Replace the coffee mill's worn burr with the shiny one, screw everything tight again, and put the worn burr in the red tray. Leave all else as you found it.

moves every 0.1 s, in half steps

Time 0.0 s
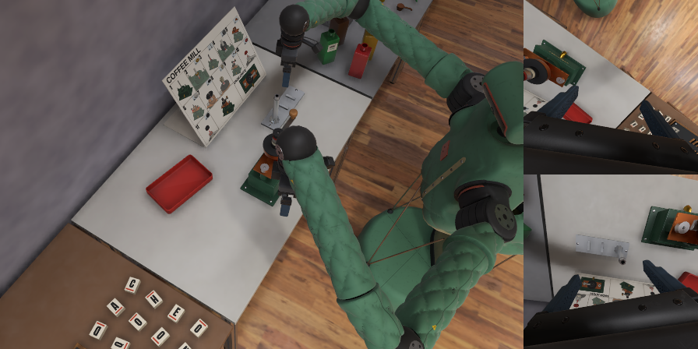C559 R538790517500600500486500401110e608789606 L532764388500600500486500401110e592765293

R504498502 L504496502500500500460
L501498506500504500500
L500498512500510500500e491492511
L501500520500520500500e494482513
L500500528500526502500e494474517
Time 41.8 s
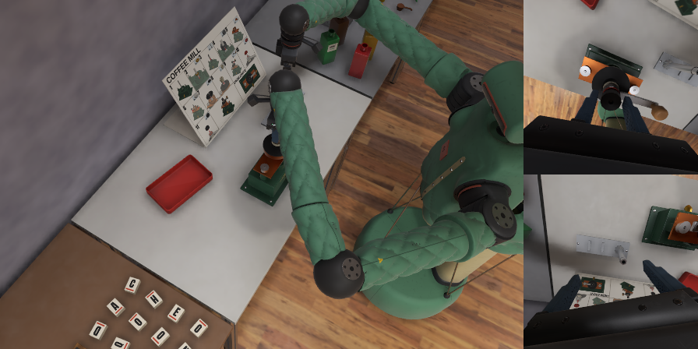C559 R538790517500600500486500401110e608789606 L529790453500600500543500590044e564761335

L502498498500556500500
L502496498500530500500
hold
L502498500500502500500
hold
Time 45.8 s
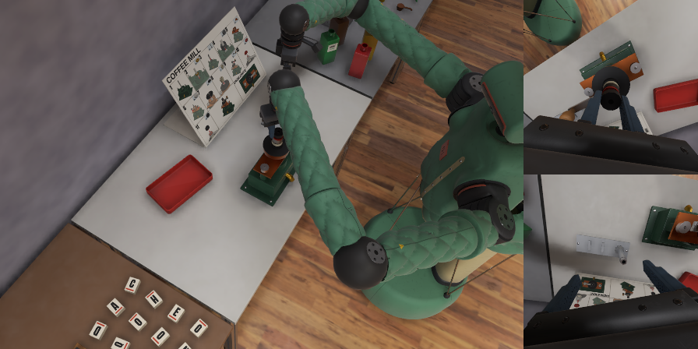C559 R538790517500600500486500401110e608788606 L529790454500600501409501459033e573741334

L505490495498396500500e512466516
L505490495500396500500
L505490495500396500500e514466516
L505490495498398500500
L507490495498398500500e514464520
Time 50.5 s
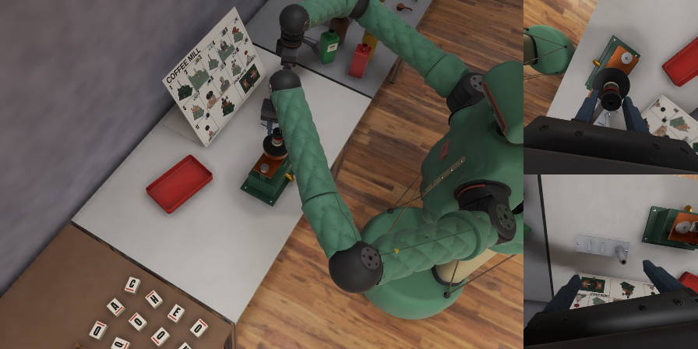C559 R538790517500600500486500401110e608789606 L530790453500600500402500518044e570746334

L502500498500602500500
L502496498500602500500e481536510
L502498498500602500500
L502498498500602502500e481536510
L502498498500602502500
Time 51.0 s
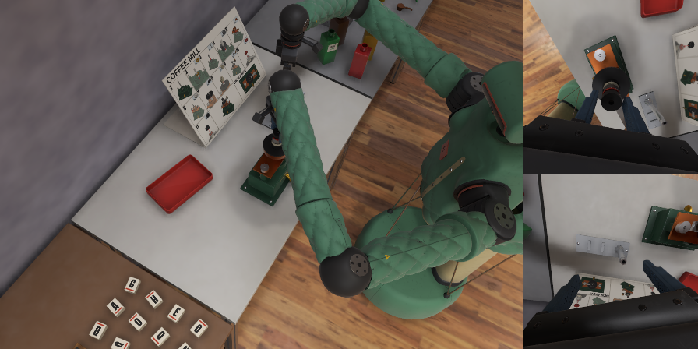C559 R538790517500600500486500401110e608789606 L529790453500600500467500594044e567755334

L502496498500602500500e483532510
L502498498500600500500
L502498498500592500500e485530510
L502498498500582500500
L502496498500566500500
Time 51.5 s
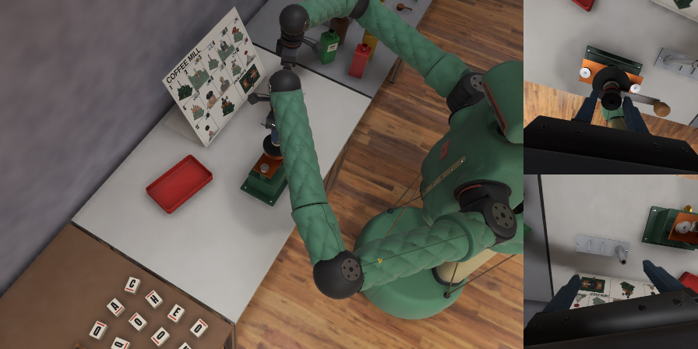C559 R538790517500600500486500401110e608788606 L529790453500600500548500588044e564761335

L504498499500542500500
L502498498500520500500
L502496500
hold
hold
L502498498
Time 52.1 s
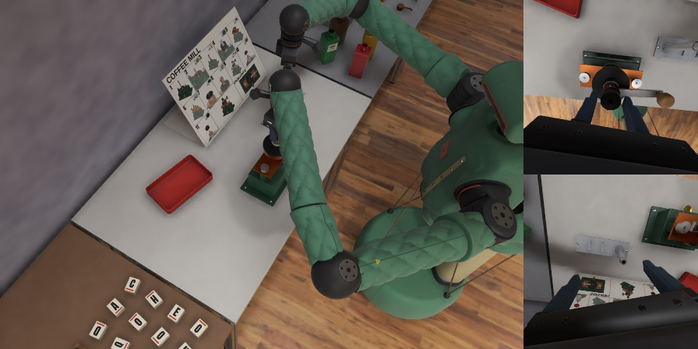C559 R538790517500600500486500401110e608788606 L529790453500600500560500580044e563764335

L502498498500500500460
L502498498500500500460
L502498498500500500460
L502498498500500500490
L502498498500500500490
L502498498500500500490
L502496498
L502492498e499498506
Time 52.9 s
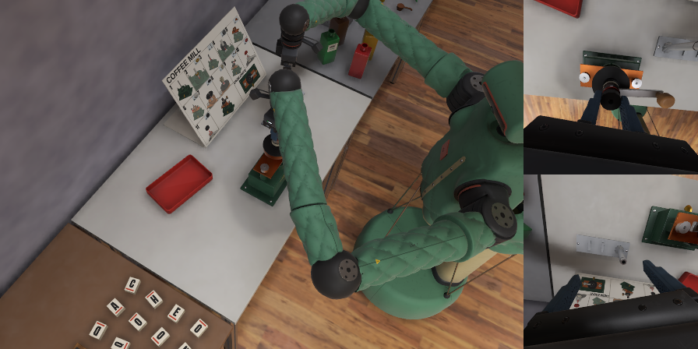C559 R538790517500600500486500401110e608788606 L529790453500600499560500580033e563764335

L502488498500496500500
L502488498500478500500
L502488498500456502500
L502488498500436502500e501486504
L502488498502418500500
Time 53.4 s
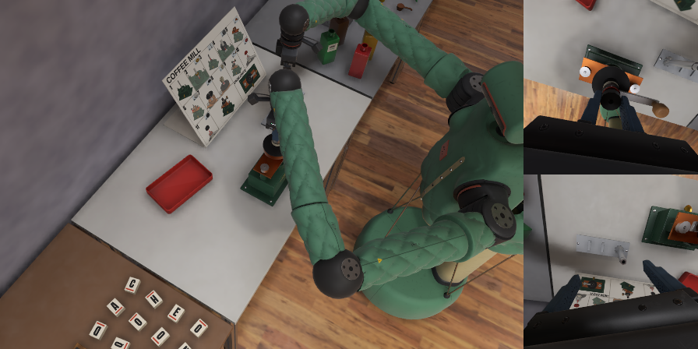C559 R538790517500600500486500401110e608788606 L529790453500600499534500594033e564761335

L502488498500408500500e505478505
L502488498500400500500
L502488498500398502500e507474505
L502488496500396502500
L502488496500396500500e509472507
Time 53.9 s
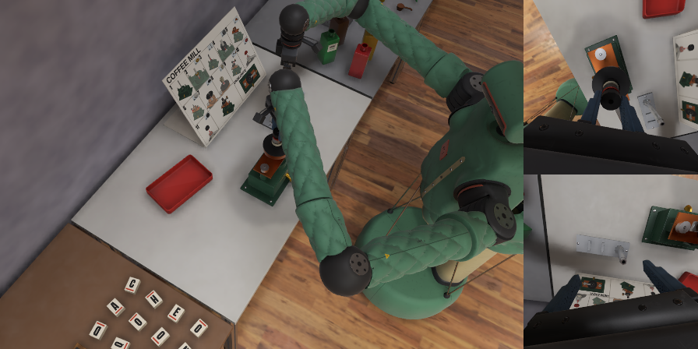C559 R538790517500600500486500401110e608788606 L530790453500600500447500585033e567754334

L502488496500396500500
L502488496500396502500e509470509
L502488496500398500500
L502488496500398500500e509470509
L505488495500398500500
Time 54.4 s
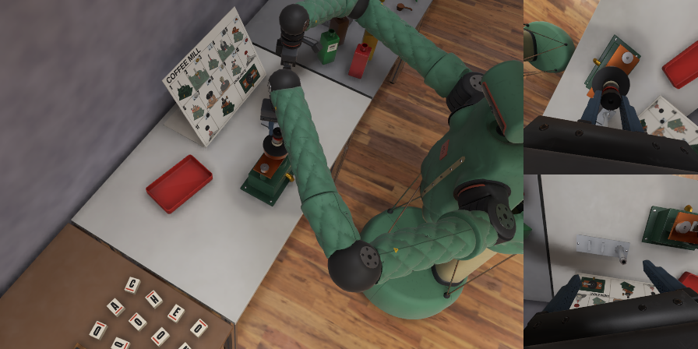C559 R538790517500600500486500401110e608788606 L529790454500600500400500505033e571745334

L505488495500398500500e511468511
L505488495500398500500
L505488495498396500500e512468516
L505488495498396500500
L504488497500396500500e514466518
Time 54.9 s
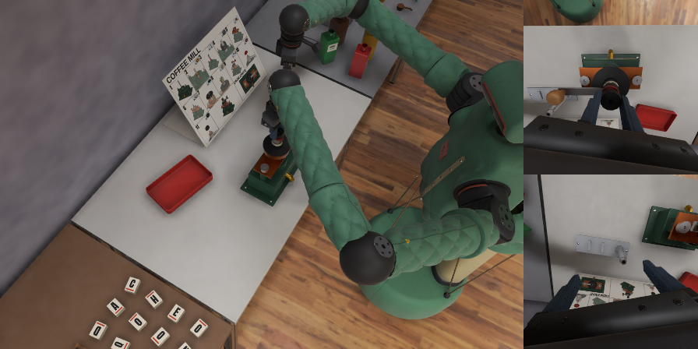C559 R538790517500600500486500401110e608788606 L529790454500600500431500428033e576736335

L505490495500398500500
L507490495500396500500e516462520
L507488495500398498500
L506490497500398498500e515462524
L506490497500400500500
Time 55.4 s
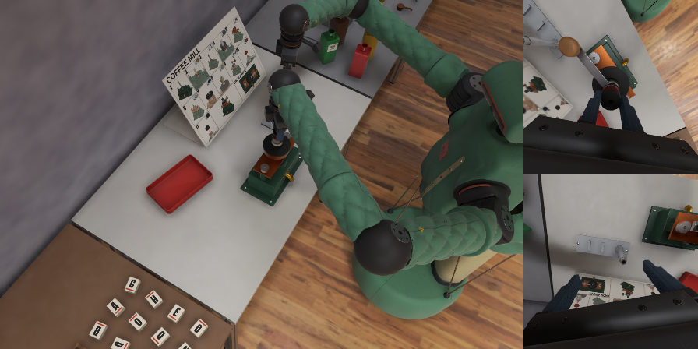C559 R538790517500600500486500401110e608788606 L529789454500600501528501404033e582724338

L504494497500398500500e517464528
L504496497500398498500
L504498499500404498500e514468532
L504498499500412498500
L504498499500426500500e510474530
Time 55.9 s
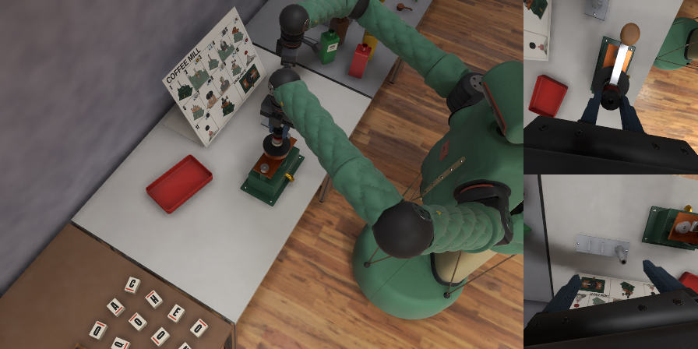C559 R538790517500600500486500401110e608789606 L529789453499600500593501463033e590713342

L504498499500444500500
L504498499500470500500
hold
hold
L504492499
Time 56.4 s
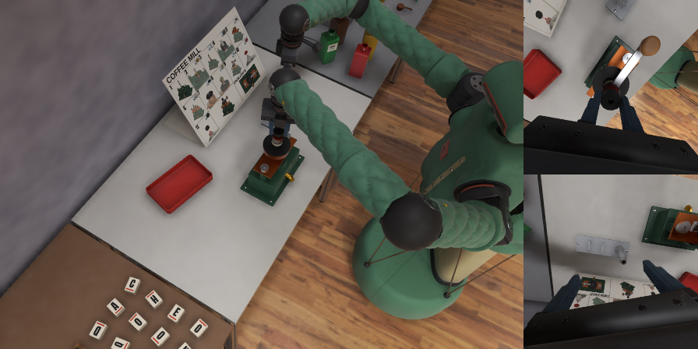C559 R538790517500600500486500401110e608789606 L529789453499600500599501489033e592710345

L504486499
L504480499500504498500
L504478499500506498500
L502478498500506500500e493502511
L500478498500506500500
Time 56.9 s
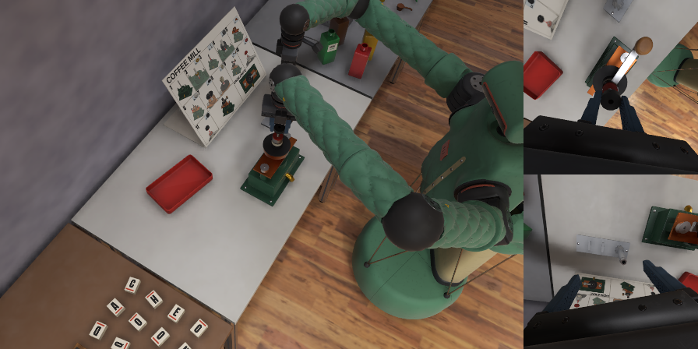C559 R538790517500600500486500401110e608789606 L529784453499600500599501486033e593709344

L502478496
L502484496500502500500
L501490496500502500500
L500496498
L502498498
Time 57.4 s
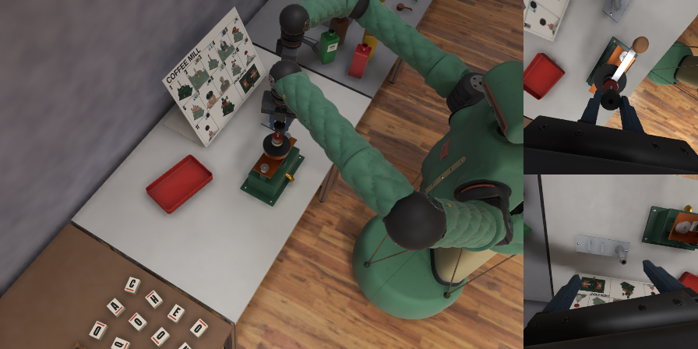C559 R538790517500600500486500401110e608789606 L529781453500600500599500484033e593709344

hold
L502496496
L502496488500506500500
L499498480500514500500
L496500467500522500500
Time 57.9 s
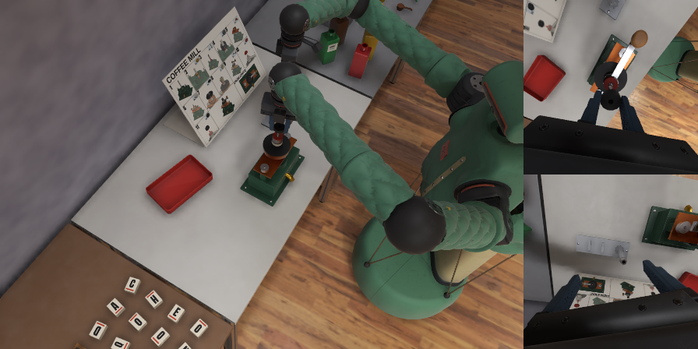C559 R538790517500600500486500401110e608789606 L529781451500600500597500477033e593710342

L495500459500528500500
L494498455500532500500e490528470
L492498453500534500500
L492496451500536500500
L492498451500536500500
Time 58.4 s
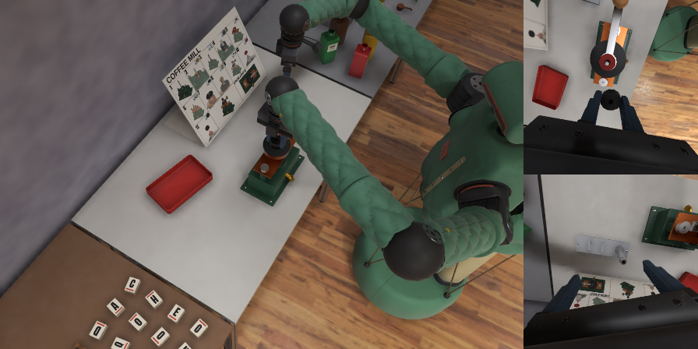C559 R538790517500600500486500401110e608789606 L527782440500600500587500451033e593716331

L492500453500534500500e490530468
L494502453500534500500
L494502453500536500500
L496506455500536500500
L495510457500536500500e493530477
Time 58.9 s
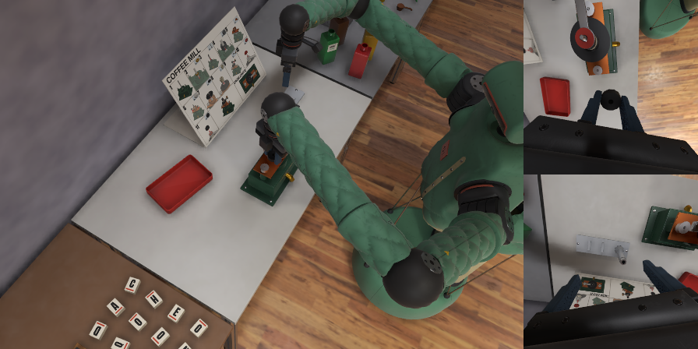C559 R538790517500600500486500401110e608789606 L524783427500600501564501423033e593724320

L495514459500534500500
L497518461498536500500
L497520461498536500500
L496524465500536500500
L498530466500534500500e491534479
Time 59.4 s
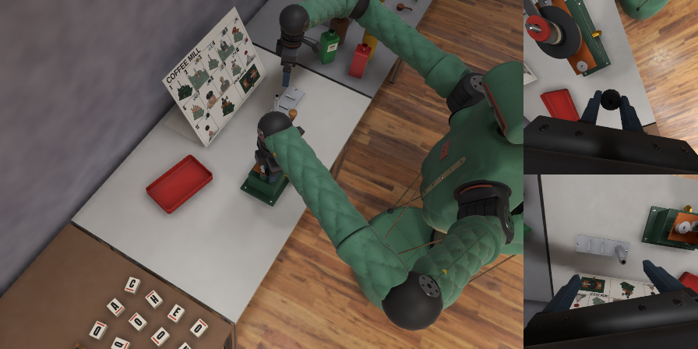C559 R538790517500600500486500401110e608789606 L523790416500600500534500406033e594732312

L500534470500534500500
L500536472500536500500
L501542474500536500500
L501546476500534500500e490534485
L503552478500534500500
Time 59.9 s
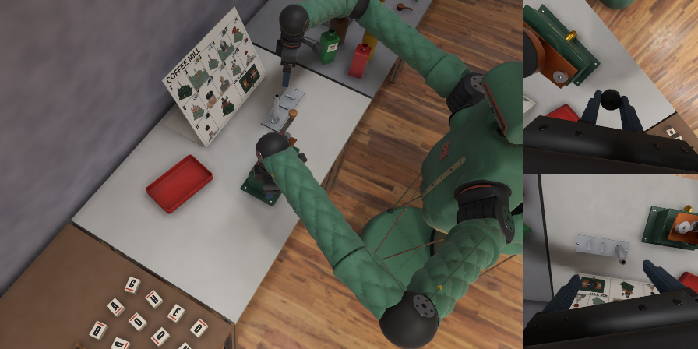C559 R538790517500600500486500401110e608789606 L522802409500600500502500400033e594741304

L501550480500534502500
L501552480500536500500
L503556478500536500500e487536490
L501556478500534500500
L501558480500536500500
